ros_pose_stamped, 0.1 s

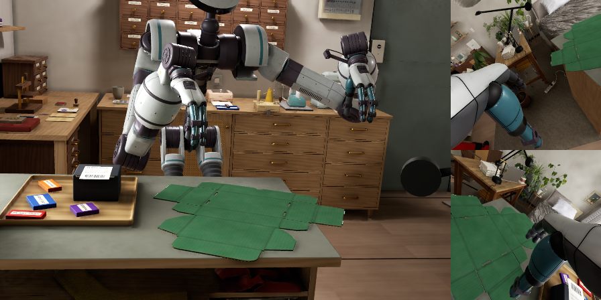R 761 -189 1035, 9 1 -100, 100 3 9, 112, tips 22 -8 153, 30 124 155, 6 125 154. L 657 386 1086, 2 -2 -100, -100 5 -2, 112, tips 22 9 153, 30 -124 155, 6 -125 154. Base. Camera 2173 -511 1361, -93 28 -24, 27 96 6
right_pose: {position: {x: 0.7609, y: -0.1894, z: 1.0345}, orientation: {x: 0.697, y: 0.716, z: 0.034, w: 0.031}}
right_gripper: {position: 0.1124}
right_thumb: {thumb_x: 0.0216, thumb_y: -0.0085, thumb_z: 0.1530}
right_index: {index_x: 0.0299, index_y: 0.1239, index_z: 0.1548}
right_middle: {middle_x: 0.0058, middle_y: 0.1248, middle_z: 0.1545}
left_pose: {position: {x: 0.6568, y: 0.3857, z: 1.0860}, orientation: {x: -0.688, y: 0.726, z: -0.015, w: 0.002}}
left_gripper: {position: 0.1124}
left_thumb: {thumb_x: 0.0216, thumb_y: 0.0085, thumb_z: 0.1530}
left_index: {index_x: 0.0298, index_y: -0.1239, index_z: 0.1548}
left_middle: {middle_x: 0.0058, middle_y: -0.1246, middle_z: 0.1544}
base: {forward: 0.0000, left: 0.0000, turn_left: 0.000}

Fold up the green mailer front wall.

right_pose: {position: {x: 0.7716, y: -0.2125, z: 1.0220}, orientation: {x: 0.680, y: 0.723, z: 0.094, w: 0.081}}
right_gripper: {position: 0.0948}
right_thumb: {thumb_x: 0.0216, thumb_y: 0.0015, thumb_z: 0.1530}
right_index: {index_x: 0.0299, index_y: 0.1139, index_z: 0.1548}
right_middle: {middle_x: 0.0058, middle_y: 0.1138, middle_z: 0.1545}
left_pose: {position: {x: 0.7006, y: 0.3554, z: 1.0750}, orientation: {x: -0.655, y: 0.754, z: -0.038, w: 0.014}}
left_gripper: {position: 0.0943}
left_thumb: {thumb_x: 0.0216, thumb_y: -0.0025, thumb_z: 0.1530}
left_index: {index_x: 0.0298, index_y: -0.1139, index_z: 0.1548}
left_middle: {middle_x: 0.0058, middle_y: -0.1136, middle_z: 0.1544}
base: {forward: 0.0001, left: -0.0002, turn_left: 0.000}
